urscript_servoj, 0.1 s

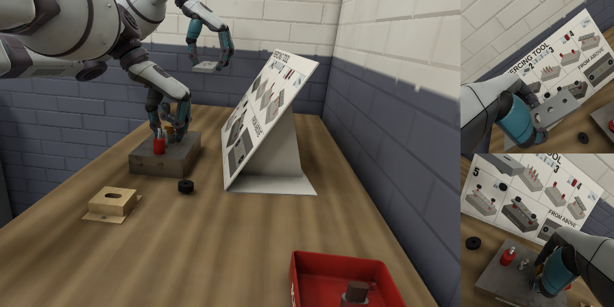R joints 142 -22 -92 89 68 -86 98, 498 481 68, -1 0 -100, 96 28 -1, 14, tips 21 34 153, 23 80 155, 9 55 78. L joints -26 71 98 113 80 -92 21, 465 705 216, 0 0 -100, -93 -36 0, 46, tips 22 -24 153, 30 -90 155, 6 -90 154. Torso joints 274. Base. Camera 950 -107 308, -41 84 -36, 89 46 7
servoj([2.4713, -0.3904, -1.6092, 1.5538, 1.1853, -1.5005, 1.7021]) # right
rq_move(226) # right
set_thumb([0.021, 0.034, 0.153]) # right
set_index([0.023, 0.080, 0.155]) # right
set_middle([0.009, 0.055, 0.078]) # right
servoj([-0.4479, 1.2410, 1.7180, 1.9663, 1.3964, -1.5990, 0.3630]) # left
rq_move(157) # left
set_thumb([0.022, -0.024, 0.153]) # left
set_index([0.030, -0.090, 0.155]) # left
set_middle([0.006, -0.090, 0.154]) # left
set_torso([0.274])
set_base([0.000, 0.000, 0.0000])

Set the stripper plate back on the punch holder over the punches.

servoj([2.4801, -0.3848, -1.5930, 1.5553, 1.1929, -1.5109, 1.6940]) # right
rq_move(224) # right
set_thumb([0.022, 0.033, 0.153]) # right
set_index([0.023, 0.081, 0.155]) # right
set_middle([0.009, 0.056, 0.078]) # right
servoj([-0.4466, 1.2435, 1.7231, 1.9664, 1.3975, -1.6050, 0.3640]) # left
rq_move(188) # left
set_thumb([0.024, -0.057, 0.144]) # left
set_index([0.029, -0.068, 0.149]) # left
set_middle([0.007, -0.079, 0.151]) # left
set_base([0.000, 0.000, -0.0004])
